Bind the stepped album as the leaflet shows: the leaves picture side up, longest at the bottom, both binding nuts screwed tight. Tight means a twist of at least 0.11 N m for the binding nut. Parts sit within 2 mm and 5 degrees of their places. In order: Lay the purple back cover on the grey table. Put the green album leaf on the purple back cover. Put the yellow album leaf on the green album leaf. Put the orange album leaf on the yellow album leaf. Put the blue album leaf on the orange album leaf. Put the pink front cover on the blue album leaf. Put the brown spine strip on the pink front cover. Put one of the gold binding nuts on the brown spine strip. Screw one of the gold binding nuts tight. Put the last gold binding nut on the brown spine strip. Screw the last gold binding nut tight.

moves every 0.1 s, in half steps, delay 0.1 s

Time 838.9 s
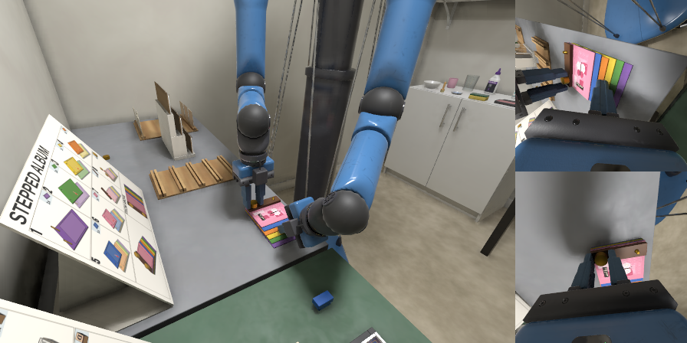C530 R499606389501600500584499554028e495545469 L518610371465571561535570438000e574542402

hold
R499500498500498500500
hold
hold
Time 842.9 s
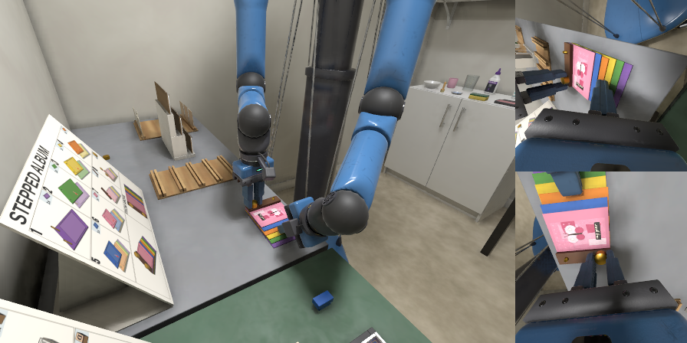C530 R499606390500600500415500448022e495545469 L518610371465572561535570438000e574542402

R498502496501550502515
R498502496501532502510
R498500496500512500500
hold
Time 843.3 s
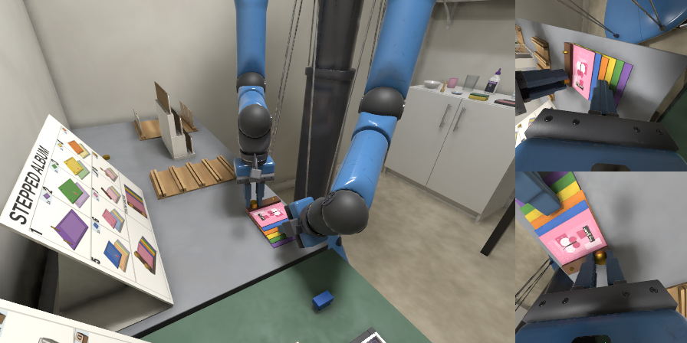C530 R499606390500600500402500478022e495545469 L518610371465572560535570437000e574542401

R499502498
hold
hold
hold
hold
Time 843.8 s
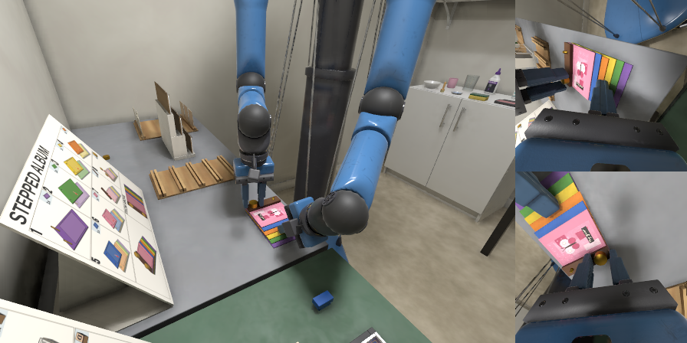C530 R499606389500600500402500479032e495545469 L518610371465572560535570438000e574542402

R497492499
R493482499500498500500
R480474500499494503500
R461468502498490505500
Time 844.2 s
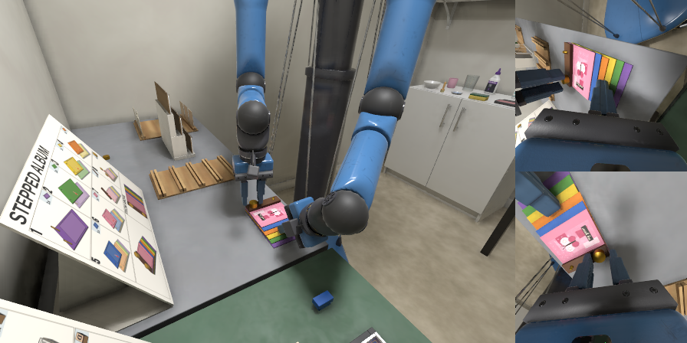C530 R497603390500600500402499478032e495545469 L518610371465572561535570438000e574542402

R436464504498486505500
R417462511498480505500
R404466516499474507500
R398470521500472509500
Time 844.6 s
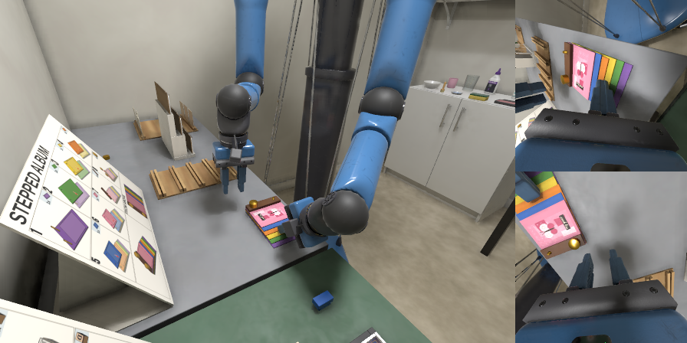C530 R482595392496600497406495466032e493545471 L518610371465571561535570438000e574542402

R396472527501472508500
R396474531504470505511
R395476536506470504500
R397480539505470502500
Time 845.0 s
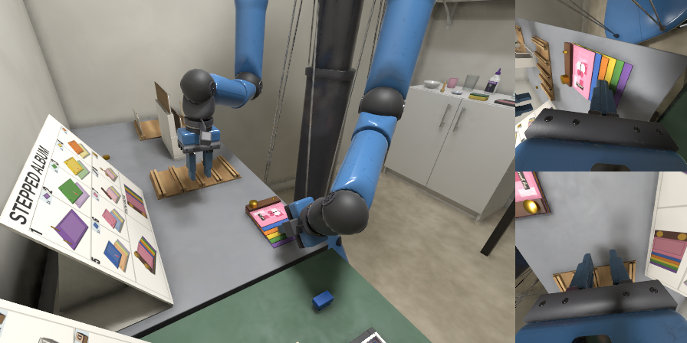C530 R460588398493600497416492446033e492545473 L518610371465572560535570438000e574542402

R401484542506470499500
R401486544507472497500
R400488545506474495500
R400492545506476493500
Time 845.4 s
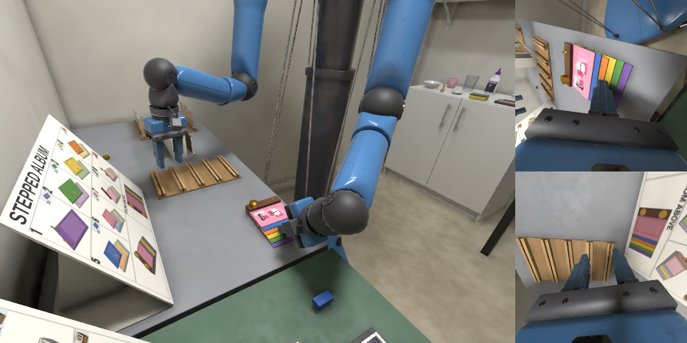C530 R438585408495600499430496429043e488545471 L518610371465572560535570438000e574542402

R400494547506478493500
R400496547506480493500
R400498547506482493500
R401500548505484491500
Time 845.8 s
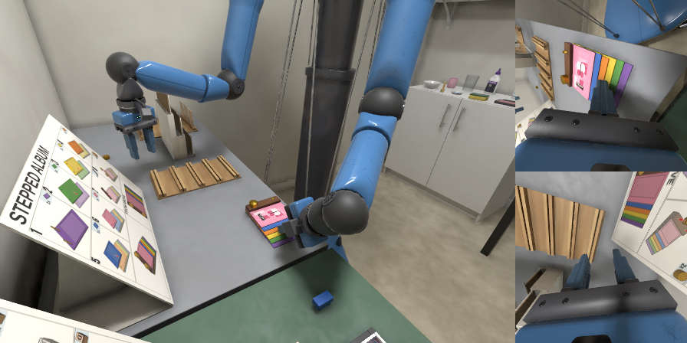C530 R416583418501600502443502418043e478543466 L518610371465572560535570438000e574542402

R402500550504488494500
R403502552505488496500
R404506554503488497500
R404510556503488497500
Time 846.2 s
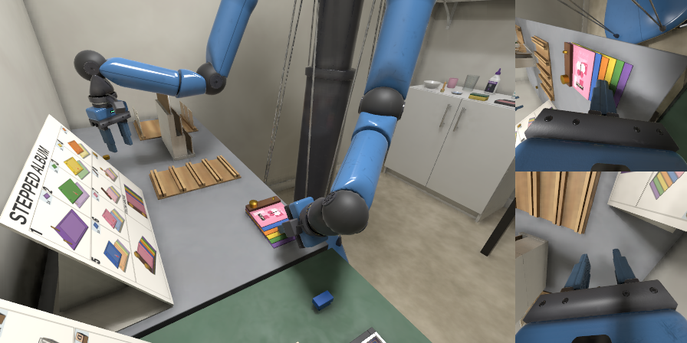C530 R394584430506600505452507413043e463538463 L518610371465572560535570438000e574542402

R409516560502484499500
R414522562500480500500
R420530566499476503500
R427536567495472504500
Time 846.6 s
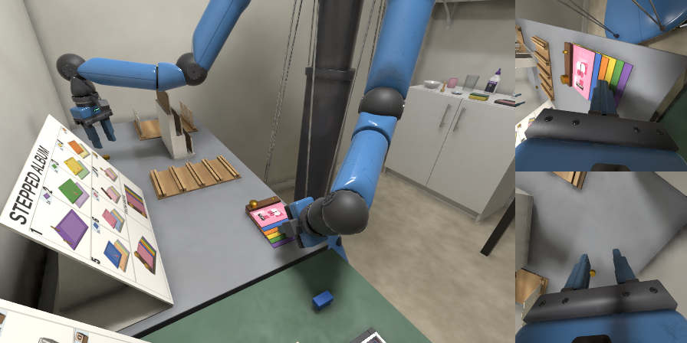C530 R375588444507600506464508407043e449532464 L518610371465572560535570438000e574542402

R439544569494468505500
R450548566494466507500
R463542554494470507500
R473534543494474505500
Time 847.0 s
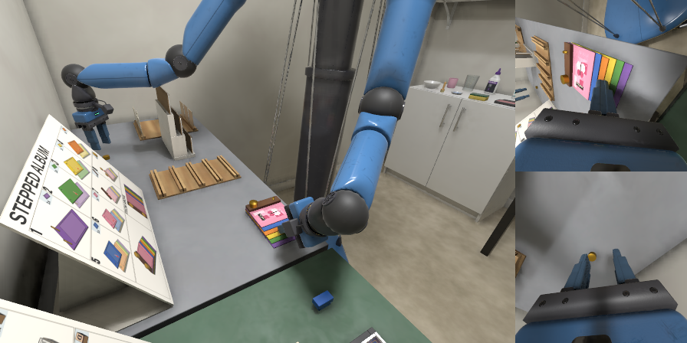C530 R363597459503600502487503401043e440527470 L518610371465572560535570438000e574542402

R484524527495482504500
R493514514499490503500
R497506503501496502500
hold
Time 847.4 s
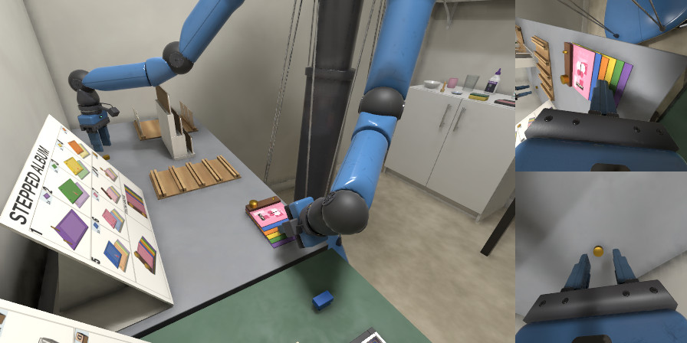C530 R359602465500600500498500400043e437525473 L518610371465572560535570438000e574542402

R499500498
hold
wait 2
R499500498500492500500
R498500501500484500500
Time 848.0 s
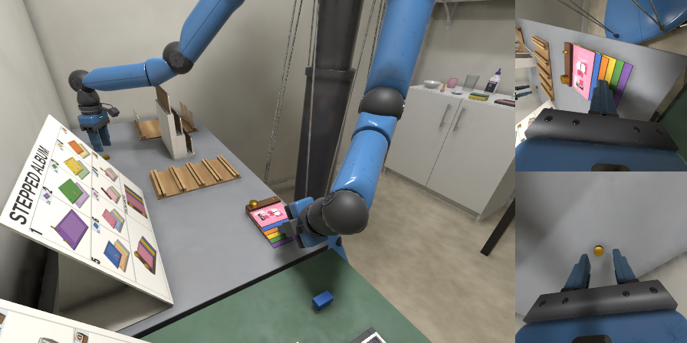C530 R359602465500600500498500400043e437525473 L518610371465572560535570438000e574542402

R496500502500476500500
R496500502500472500500
R497500503500476500500
R497500503500480500500
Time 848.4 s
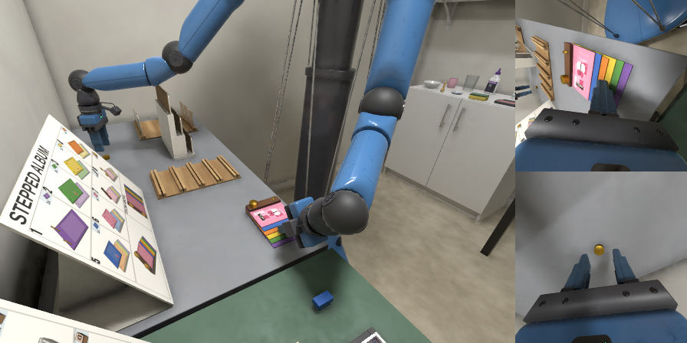C530 R359602465500600500515500401043e436524474 L518610371465572560535570438000e574542402

hold
hold
hold
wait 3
R499510498
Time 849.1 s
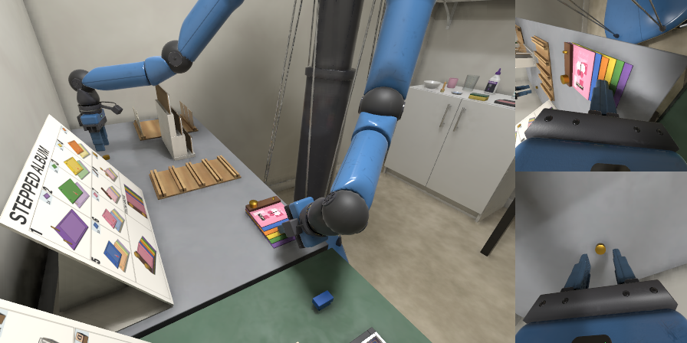C530 R358602466500600500524500403043e436524474 L518610371465572560535570438000e574542402

R499522498500498500500
R499536498
R497546499
R500540500503500501500
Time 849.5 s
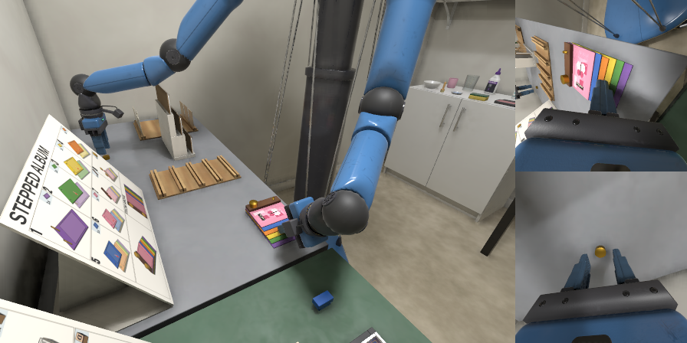C530 R358606466500600499525499403043e434522474 L518610371465572560535570438000e574542402

R500526500
R499512498
hold
hold
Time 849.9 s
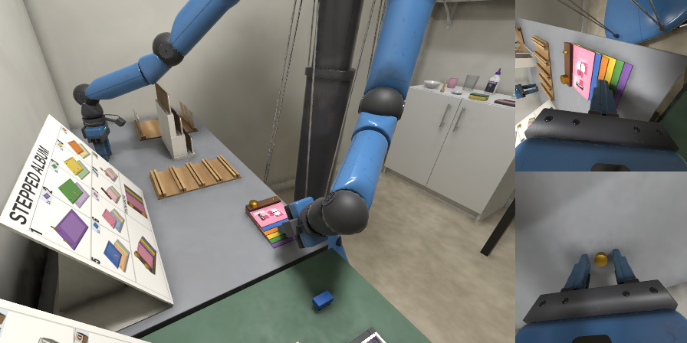C530 R358613466500600500525500403043e430518473 L518610371465572560535570438000e574542402

R501500497500498500466
hold
R499502498500500500500
hold
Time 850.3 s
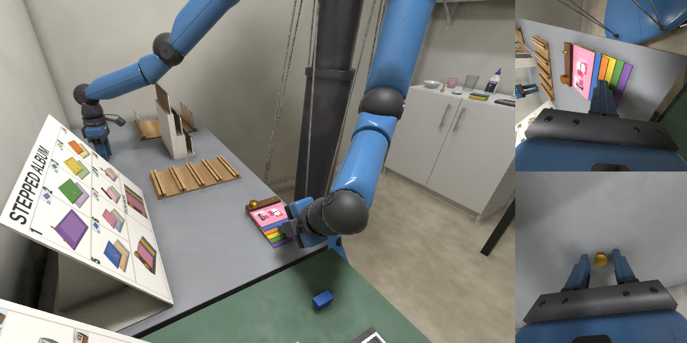C530 R358613466500600500525500403043e430519473 L518610371465572560535570438000e574542402

hold
hold
hold
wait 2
R500492500
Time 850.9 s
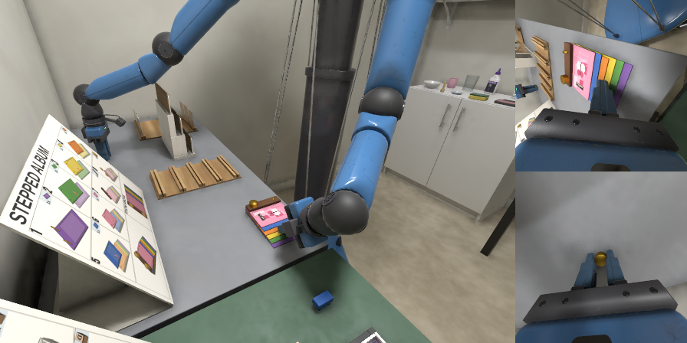C530 R358613466500600500525500403022e430518473 L518610371465572560535570438000e574542402

R501482497502498499500
R505468491503492497500
R509456485506482495500
R518446477509470491500
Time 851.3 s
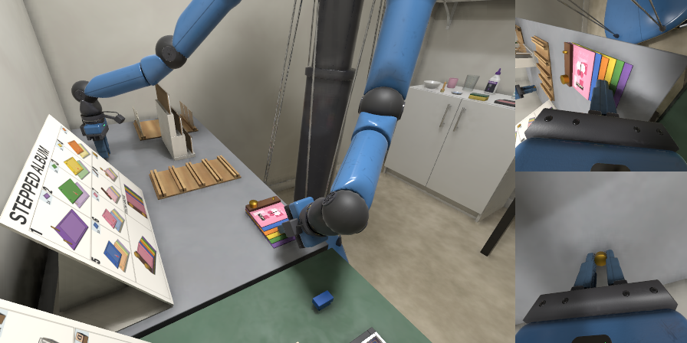C530 R359609465500600501528501404022e432521473 L518610371465572560535570438000e574542402

R525440467511458491500
R528440459509446491500
R532442453508438492500
R534446448505436496500
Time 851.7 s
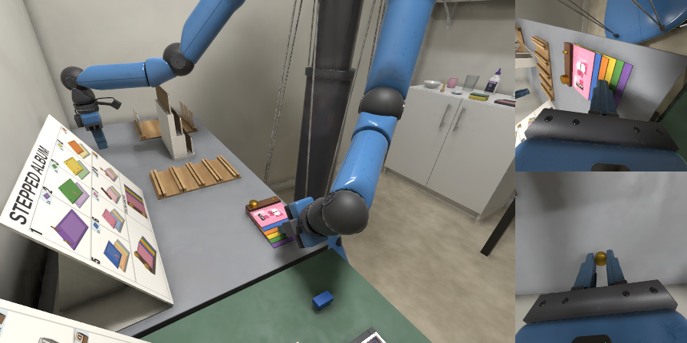C530 R364596459504600509556505417022e439526469 L518610371465572560535570438000e574542402

R537452444499434498500
R541460445496432500500
R547468444496434502500
R554474445496434502500
